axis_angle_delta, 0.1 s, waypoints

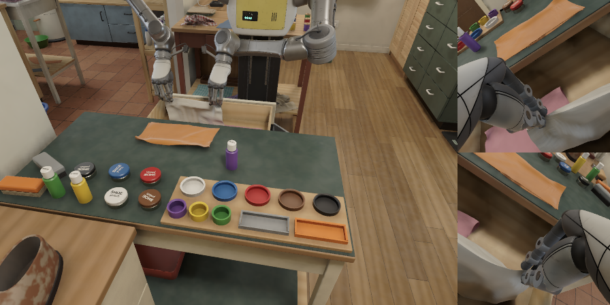R 499 -329 804, 0 8 -100, 100 -2 0, 0, tips 16 37 135, 25 52 135, 7 52 136, -11 51 131. L 503 -146 806, 0 -8 -100, -100 2 0, 0, tips 17 -43 136, 26 -54 136, 7 -51 134, -12 -51 132. Base. Camera 1506 62 1376, -77 -11 -63, -15 99 0

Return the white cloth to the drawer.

right position: 1.8 0.0 -1.1; rotation: -0.48 -0.86 -0.18 0.2; thumb: 0.2 1.5 -0.4; index: -0.1 -0.7 -0.3; middle: -0.1 -0.5 -0.2; ring: 0.0 0.0 0.0
left position: 1.9 0.0 -1.2; rotation: -0.88 -0.48 0.04 0.4; thumb: 0.2 -1.8 -0.6; index: -0.3 0.9 -0.4; middle: 0.0 0.0 0.0; ring: 0.0 -0.1 0.0
base: 0.0 0.1 0.0
